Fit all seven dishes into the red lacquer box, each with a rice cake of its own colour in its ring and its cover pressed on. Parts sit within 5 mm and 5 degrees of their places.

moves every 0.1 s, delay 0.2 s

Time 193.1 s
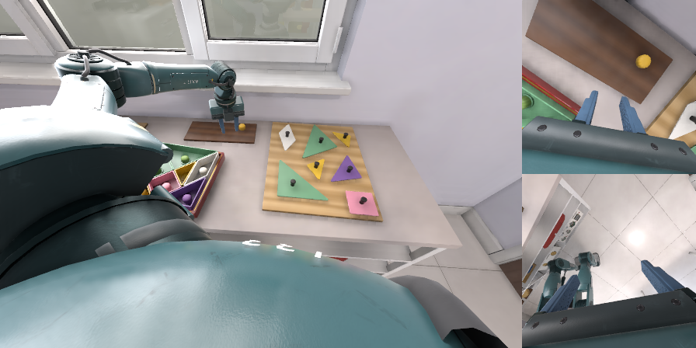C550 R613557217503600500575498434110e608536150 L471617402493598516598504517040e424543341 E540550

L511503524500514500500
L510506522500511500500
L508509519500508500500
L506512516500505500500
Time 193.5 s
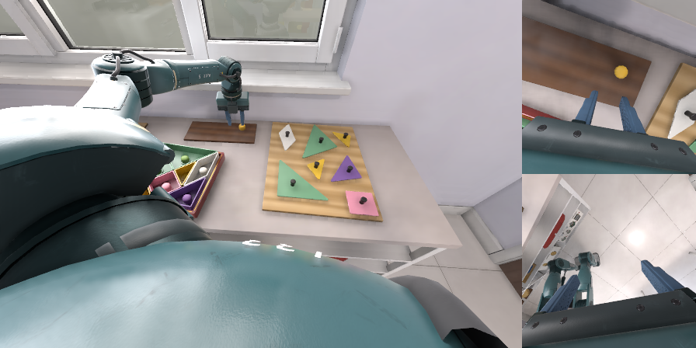C550 R613557217503600500575498434110e608536150 L476619413497599516600504497040e436546345 E540550

L504512512
L503510508
L502507505
L502504503
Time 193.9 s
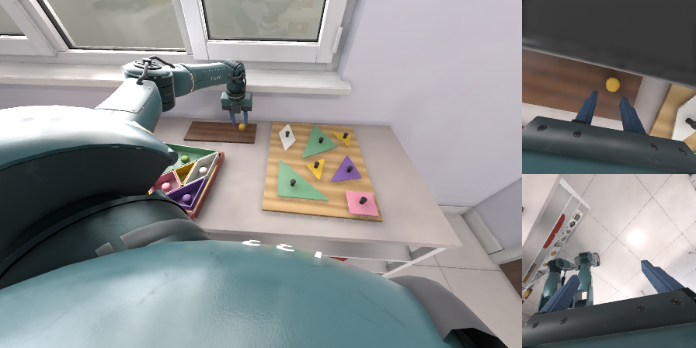C550 R613557217503600500575498434110e608536150 L478624418498599515600504492040e445549347 E540550

L501501502
L501500502
hold
L500500500
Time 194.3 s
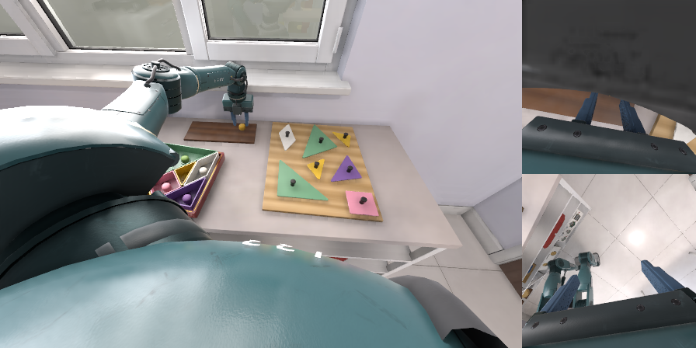C550 R613557217503600500575498434110e608536150 L478625419498599516600504492040e446550347 E540550

hold
hold
L500501501
L501503501
L501506502
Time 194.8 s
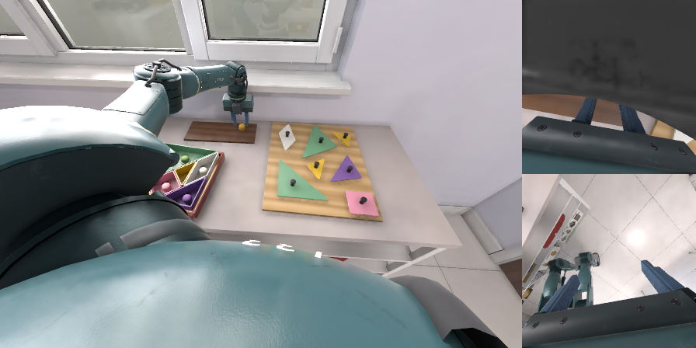C550 R613557217503600500575498434110e608536150 L478625420498599516600504492040e447550347 E540550

L500509503
L499510503
L500510502
L500507501
